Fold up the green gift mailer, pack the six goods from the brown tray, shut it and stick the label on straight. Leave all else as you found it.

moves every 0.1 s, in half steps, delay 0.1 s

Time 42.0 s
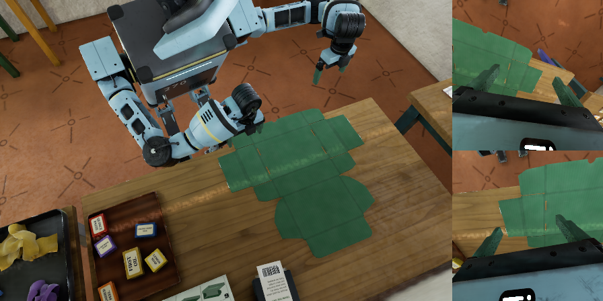C561 R510713380500600500588500547110e444689354 L590696436500600500588500547110e586674505

hold
R500494500 L500494500
R500482500e500482502 L500482500e500484500
R500466500e498466504 L500468500498500500500e498466504
R500454500498500498500e498456508 L500454500e498460502
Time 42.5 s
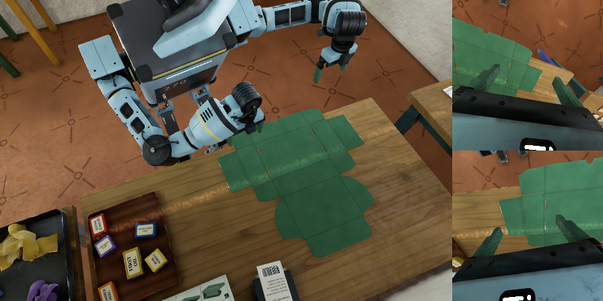C561 R510710380500600500588500547110e444688355 L590693436500600500588500547110e586673505

R500446500e498452510 L500444502e500456498
R500446500e498450510 L500446500500500498500e498452500
R500454500e496456510 L500454500e498456500
R500460500498500500500e496460512 L500462500e496462502
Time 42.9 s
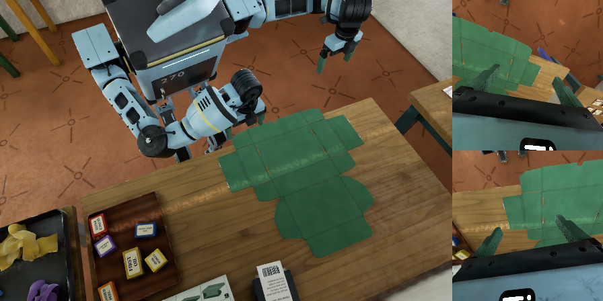C561 R510698380501600499588500547110e444677356 L590681436501600499588500547110e586663505

R500464500e494462514 L500464500e496464502
R500460500e494458514 L498460502498500500500e496460502
R500460500e492460516 L498460500e496460502
R500460500e493462520 L500460500e496460500
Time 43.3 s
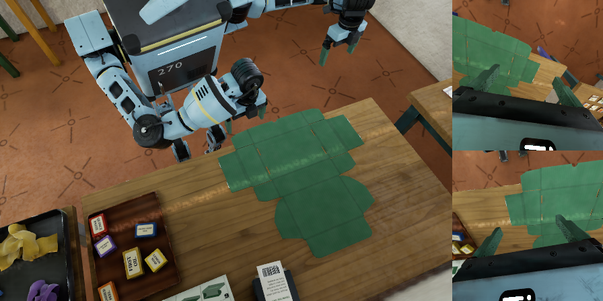C561 R510689380501600498589500547110e443668359 L589672436501600498588500547110e585655505

R500464500e493462522 L500464500e494460500
R500472502502500500500e491466524 L500470500502500500500e494460500
R500486500e487472526 L502484498504500502500e492464502
R500500500502500502500e493488518 L502500498
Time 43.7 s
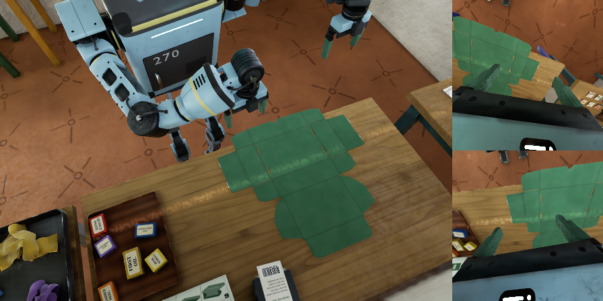C561 R510682380501600499589500546110e441659364 L589665436501600499588500547110e584646505

R500508500502500502500
hold
hold
hold
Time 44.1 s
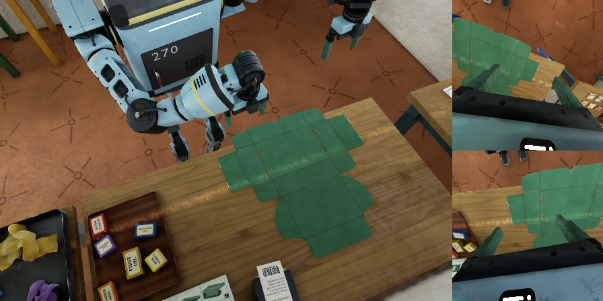C561 R510683380500600500589500547110e440658366 L590666436500600500588500547110e583644505

L500498500
B500502500
B501505499
B501509498
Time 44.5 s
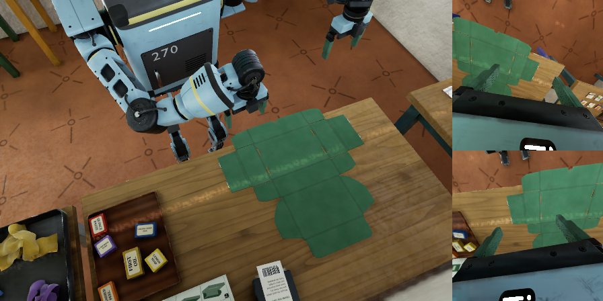C561 R510683380500600500589500547110e441658367 L590665436500600500588500547110e583643505

B501513497
B502517496
B502521495
B503524495
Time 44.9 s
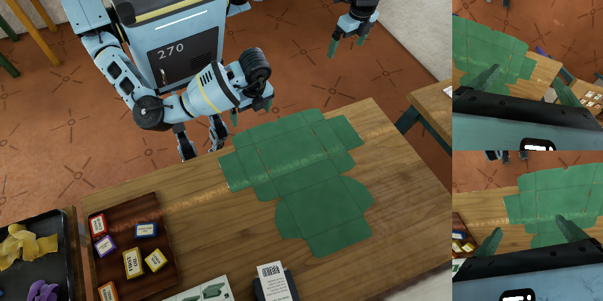C561 R515683382500600500589500546110e445658368 L595665437500600500589500546110e589643506

B503526494
B503529493
B503532493
B504534493
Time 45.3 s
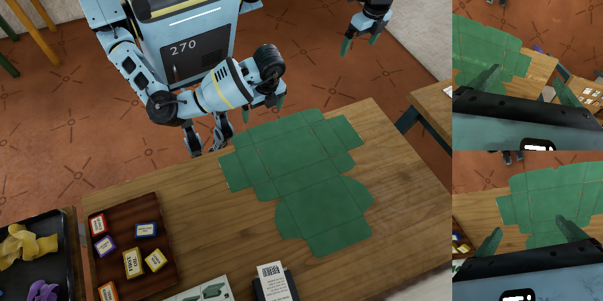C561 R525683385500600500590500544110e454658373 L606665438500600500590500544110e600643508

B504535492
B504537491
B504538491
B504538492
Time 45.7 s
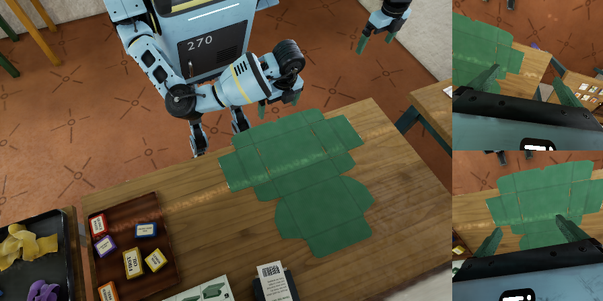C561 R538683389500600500591500542110e466658378 L621665440500600500591500542110e616643509

B505537492
B505537491
B504536491
B504535492
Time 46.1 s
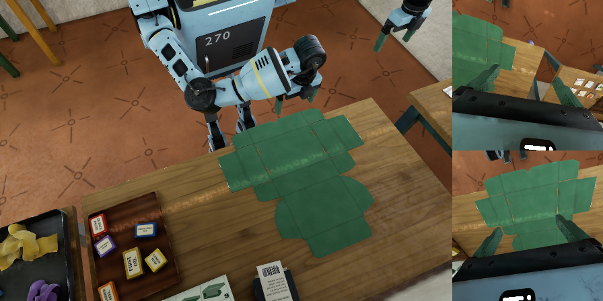C561 R552683392500600500592500539110e480658383 L636665441500600500592500539110e633643511

B504534493
B503532493
B503530493
L498500500 B503527494
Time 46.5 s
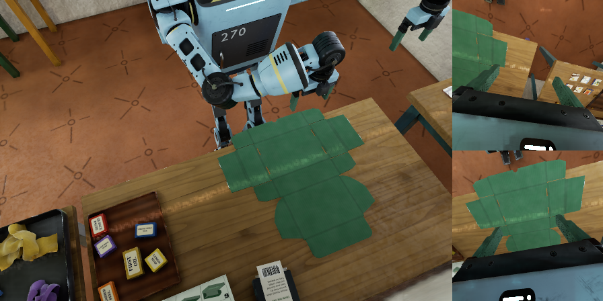C561 R564683395500600500593500537110e492658388 L649666442500600500593500537110e648643512

B503523495
B502520495
B502517496
B501513497
